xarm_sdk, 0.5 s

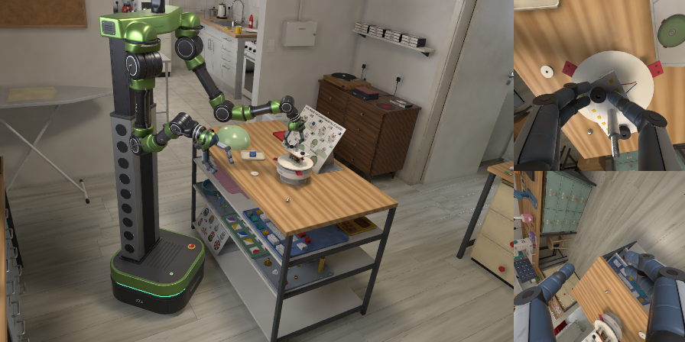R 505 -361 327, 62 -12 -78, -78 -1 -62, 72, tips 0 -45 145, 12 44 147, -12 44 147. L 669 291 185, -6 -2 -100, 95 30 -7, 23, tips 0 21 145, 12 -20 147, -12 -20 147. Base. Camera 1010 -1755 1093, -22 86 -47, 95 29 9
right.set_servo_cartesian([504.7, -361.5, 326.9, -141.3, -5.6, -94.0])
right.set_gripper_position(486)
right.move_thumb(0.0, -45.0, 145.1)
right.move_index(11.5, 44.1, 146.6)
right.move_middle(-11.5, 44.4, 146.8)
left.set_servo_cartesian([668.9, 290.7, 185.2, -176.1, 0.0, 107.7])
left.set_gripper_position(158)
left.move_thumb(0.0, 20.7, 145.1)
left.move_index(11.5, -19.8, 146.6)
left.move_middle(-11.5, -19.8, 146.7)
base.move(0.0, 0.0, 0.0)

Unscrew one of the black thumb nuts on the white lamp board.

right.set_gripper_position(490)
right.move_thumb(0.0, -45.0, 145.2)
right.move_index(11.5, 44.2, 146.5)
right.move_middle(-11.5, 44.8, 146.8)
left.set_servo_cartesian([668.6, 290.6, 184.7, -176.0, 0.0, 110.1])
left.set_gripper_position(0)
left.move_thumb(0.0, 4.6, 139.5)
left.move_index(11.5, -5.8, 142.6)
left.move_middle(-11.5, -5.6, 142.8)
